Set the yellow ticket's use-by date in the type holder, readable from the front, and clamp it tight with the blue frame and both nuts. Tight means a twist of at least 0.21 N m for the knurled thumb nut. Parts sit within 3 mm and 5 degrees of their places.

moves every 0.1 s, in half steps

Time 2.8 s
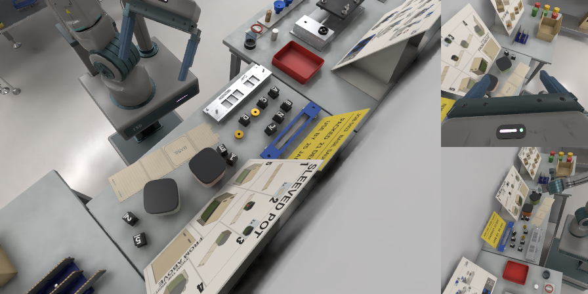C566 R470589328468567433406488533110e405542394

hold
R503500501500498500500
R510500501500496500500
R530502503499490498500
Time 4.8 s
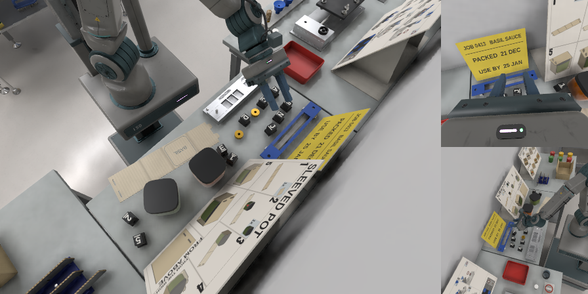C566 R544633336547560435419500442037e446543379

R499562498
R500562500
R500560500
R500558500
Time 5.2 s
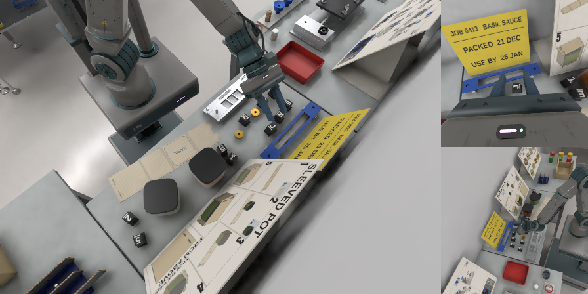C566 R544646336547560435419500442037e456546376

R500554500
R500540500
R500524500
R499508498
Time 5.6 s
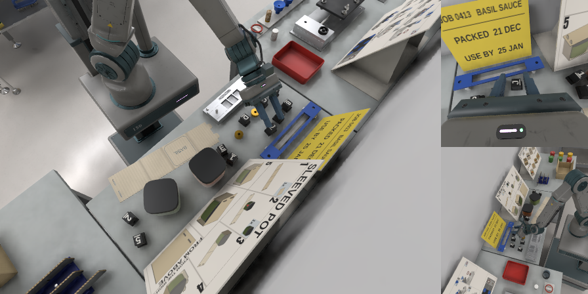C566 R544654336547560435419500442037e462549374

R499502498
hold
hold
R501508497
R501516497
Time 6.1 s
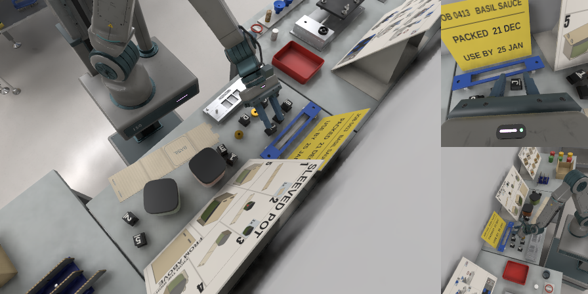C566 R544655336547560435419500442037e463549374

R501526495501500502500
R501530495
R501528495
R501518497
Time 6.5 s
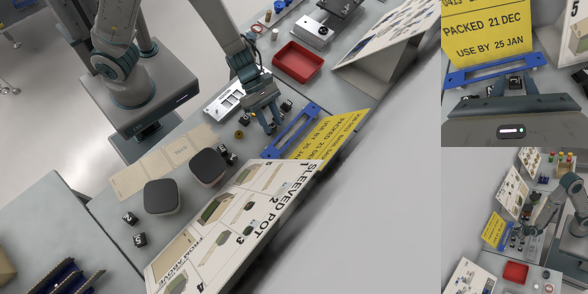C566 R545661335546560435419499442037e468551372

R500510500
hold
R500500500
R498498501500500500462
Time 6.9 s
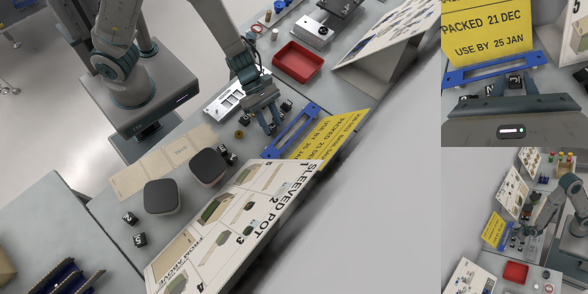C566 R545661335546560435419499442037e469552372

hold
R500500500
hold
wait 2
R500492500
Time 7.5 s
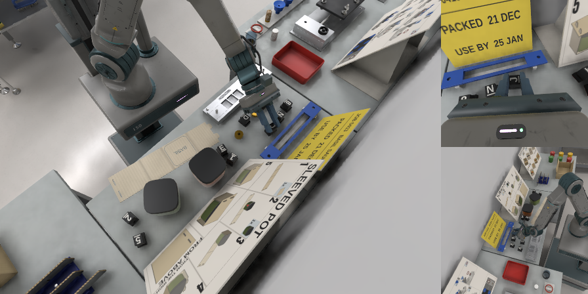C566 R545661335546560435419499442023e469552372

R500480500
R498462501
R497452502500504500500
R488460512500516500500
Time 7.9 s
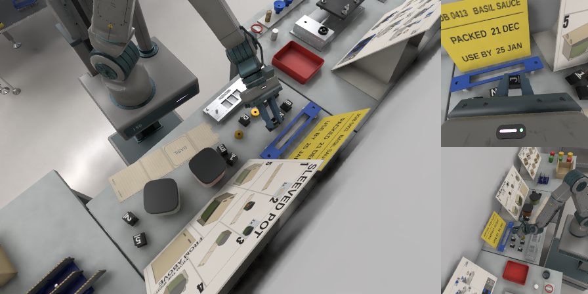C566 R544653335545560434417500444023e463549374

R479478524500530500500
R468492540500550500500
R455498553500566500500
R448502561499574503500
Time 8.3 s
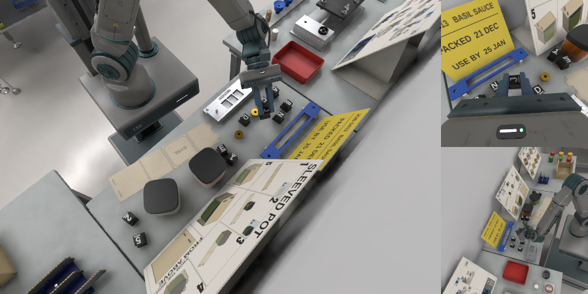C566 R536651345517560422402500479023e466550379

R445502563499576503500
R445500563499578503500
R445500563499578503500
R446500562501576502500
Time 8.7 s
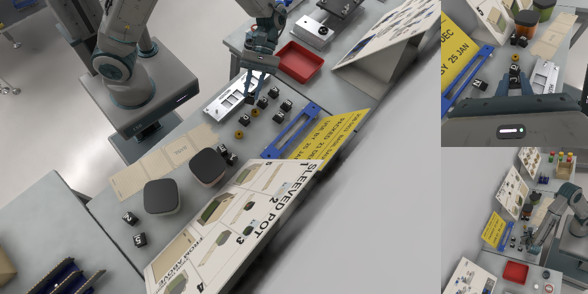C566 R526651356477560423404499528023e477556383

R449500558500572500500
R458500546498558501500
R470500532498542501500
R484504516500524500500
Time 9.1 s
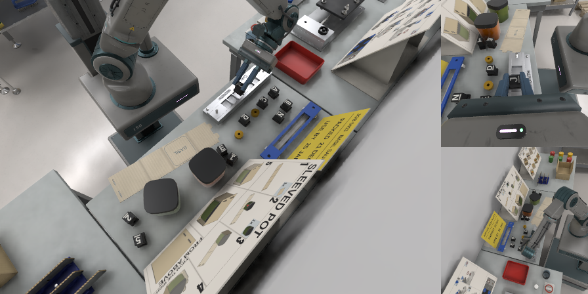C566 R517651367446559440426499567023e483560384

R494508506500510500500
R498510501
R500508500
hold
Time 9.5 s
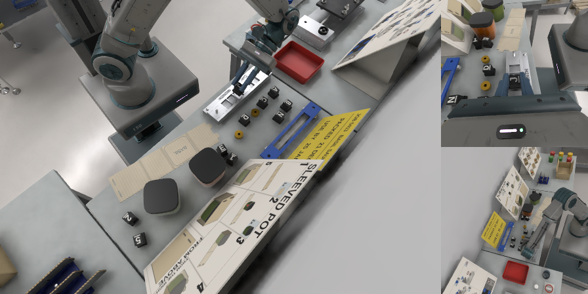C566 R517653368445559441427499568023e484561384

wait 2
R500502500
R500508500499502498500
R500510500
R500510500
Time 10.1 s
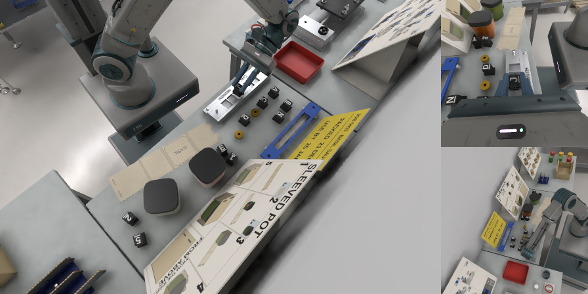C566 R517654368445559442428500569023e485562384

R500508500
R500508500
R500508500
R500508500
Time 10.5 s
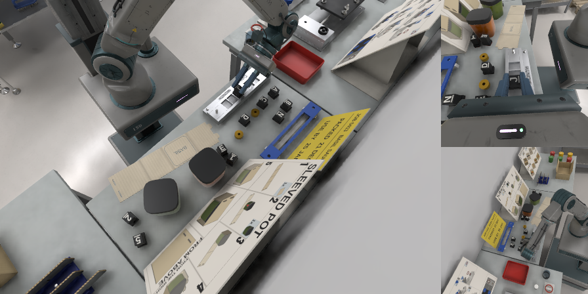C566 R517656368445559442428500569023e486563384

R500508500
R500508500
R500506500
R499504498
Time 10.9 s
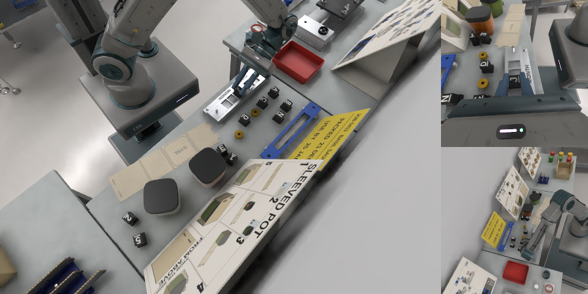C566 R517658368445559442428500569023e487563384

hold
hold
R500500500
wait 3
R500500500500500500515
hold
hold
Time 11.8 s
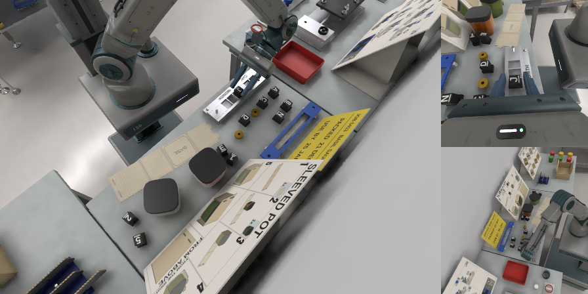C566 R517658368445559442428500569038e487563384

hold
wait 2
R499494498
R499484498
R499464498
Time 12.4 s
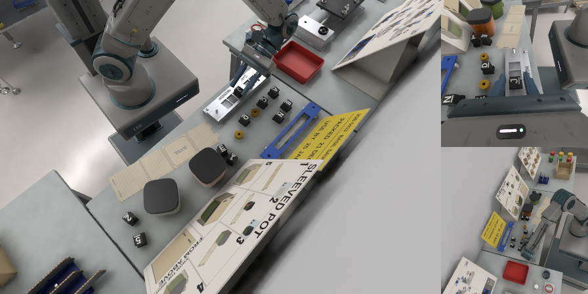C566 R517655368445559442428500569038e486563384

R497448499500502500500
R489450490500510500500
R481464476501520497500
R470482457505536492500
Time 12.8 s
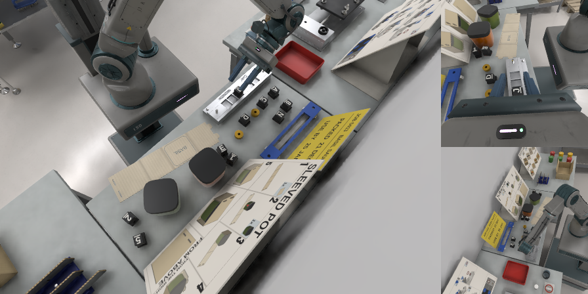C566 R514646364440561448435501576038e480558382

R456494442509552488500
R449500430513560478500
R445498428513564471500
R443498427509566464500
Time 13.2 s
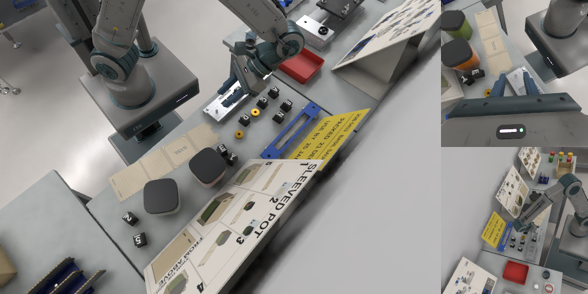C566 R503646350436575483475501597038e470553372

R444500426507568461500
R444500426502566460500
R445498423497566460500
R444498426492566463500
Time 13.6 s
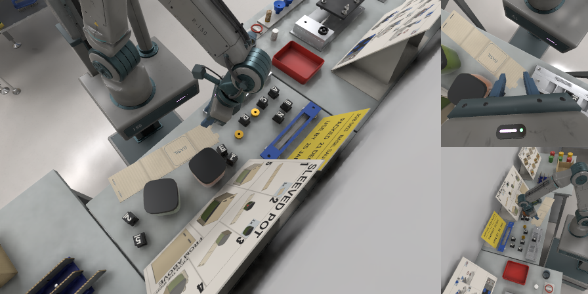C566 R491646333460591510526501597038e453546368

R444498426489566469500
R444498426489566478500
R445500423492566486500
R445500423497566495500
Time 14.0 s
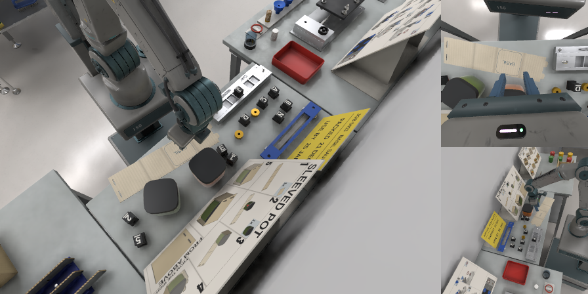C566 R479646317481597517569500573038e442543367

R444500426501566502500
R444500426508566505500
R443500424514566508500
R445500423521566508500
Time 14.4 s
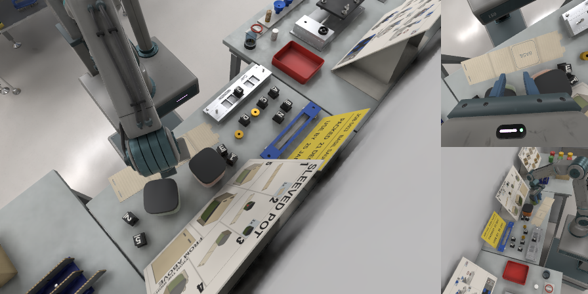C566 R466645301489594532595500531038e444546357

R446500425525566506500
R444500426527566502500
R443500424527566498500
R443500424523566496500
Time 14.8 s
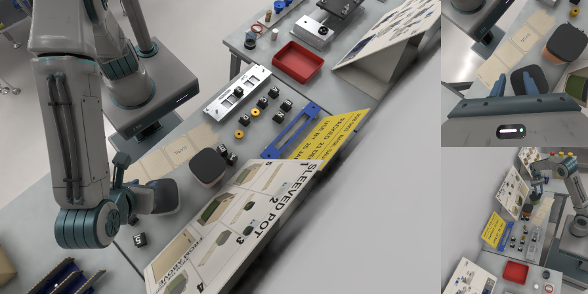C566 R454645285510586551598500482038e446555337

R444500426519566496500
R448500433511560496500
R455502441505552497500
R469510460502538499500
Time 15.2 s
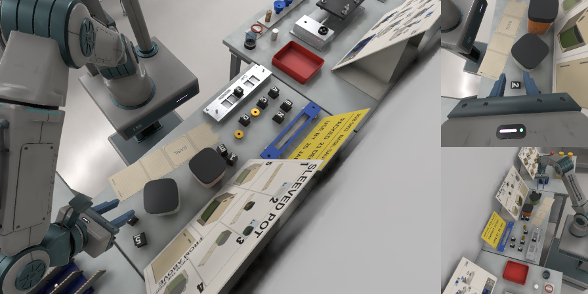C566 R444646272533581548582500443038e440563324

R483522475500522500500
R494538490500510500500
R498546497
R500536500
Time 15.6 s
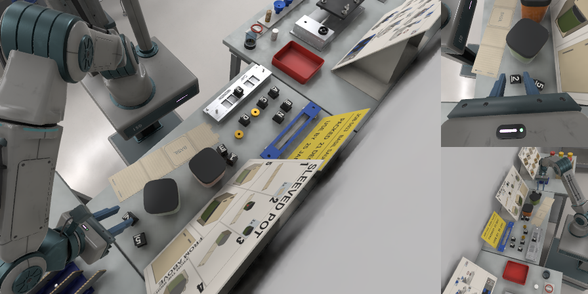C566 R442654269536581546578501437038e439566320

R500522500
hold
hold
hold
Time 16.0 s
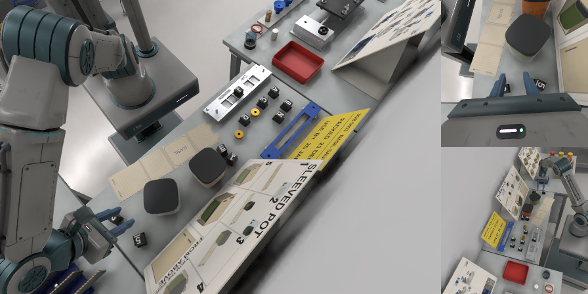C566 R442655270536581546578500437038e439567319

hold
hold
R493500500498500501500
R482500501497498502500
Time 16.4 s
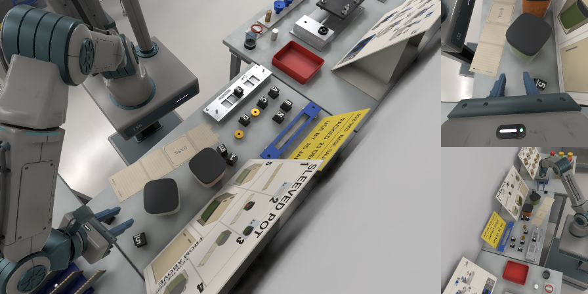C566 R441656270536582545578500438038e439567319

R460500503495492503500
R441500503491488505500
R437500503492488507500
R445500502492490507500
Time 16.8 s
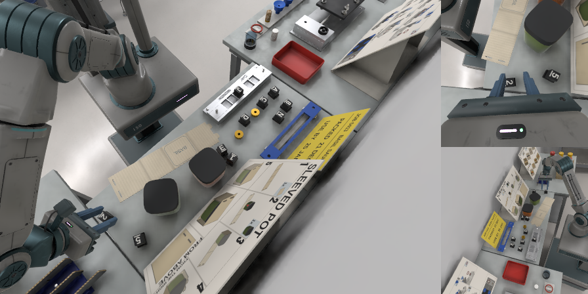C566 R430656270529585543583500444038e436566320

R468502501
R487502501498498501500
hold
R500502500
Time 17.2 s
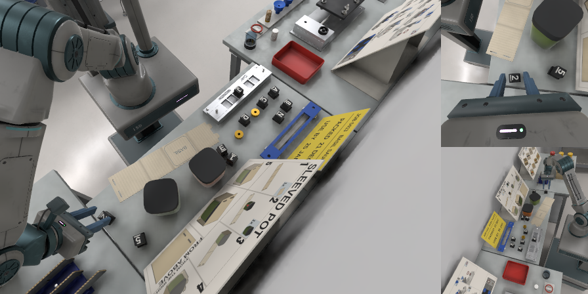C566 R427656270527586543584500445038e435565320

R500502500
hold
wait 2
R501506502
R499512503
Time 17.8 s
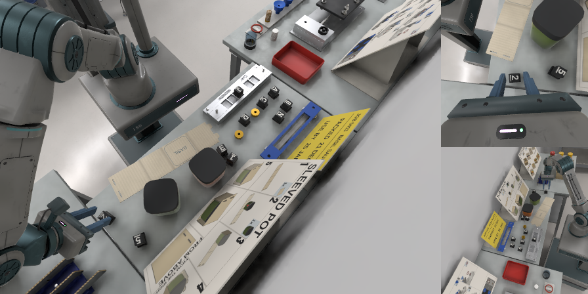C566 R427657270527586543584500445038e435565320

R499520503
R499526503e508510490
R501524502
R500516500
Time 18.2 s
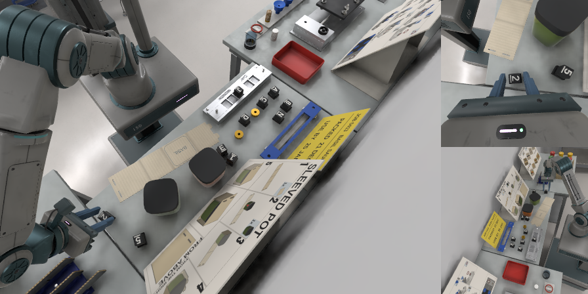C566 R427661271527586543584500445038e436567318

R500508500
hold
hold
R500500500500500500462
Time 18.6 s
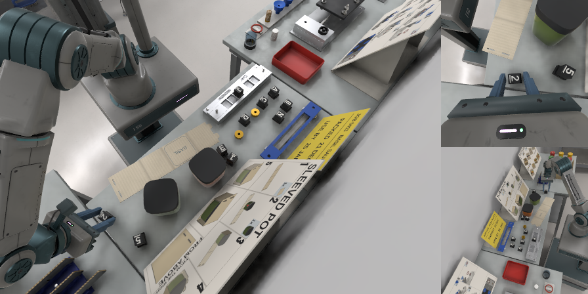C566 R427662271527586543584500445038e436567318

hold
hold
hold
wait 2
R500492500
